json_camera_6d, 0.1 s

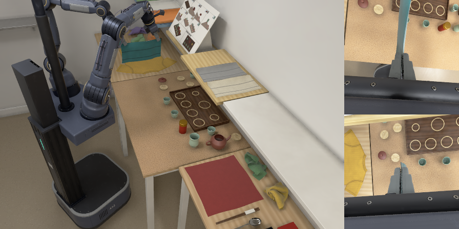R -87 -458 1667, 32 54 78, 38 68 -63, 2. L -276 -416 1611, 42 67 61, 38 48 -79, 2. Base. Camera 1993, 3 -76 -65
{"right": {"position": [-0.087, -0.458, 1.667], "rotation": [0.868, -0.497, -0.016, 0.378, 0.680, -0.629], "gripper": 0.002}, "left": {"position": [-0.276, -0.416, 1.611], "rotation": [0.824, -0.564, 0.054, 0.382, 0.482, -0.788], "gripper": 0.002}, "base": [0.000, 0.000, 0.000]}

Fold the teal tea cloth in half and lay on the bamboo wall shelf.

{"right": {"position": [-0.073, -0.459, 1.636], "rotation": [0.866, -0.500, -0.019, 0.385, 0.690, -0.613], "gripper": 0.000}, "left": {"position": [-0.263, -0.416, 1.578], "rotation": [0.814, -0.577, 0.070, 0.389, 0.451, -0.804], "gripper": 0.000}, "base": [0.000, 0.000, 0.000]}
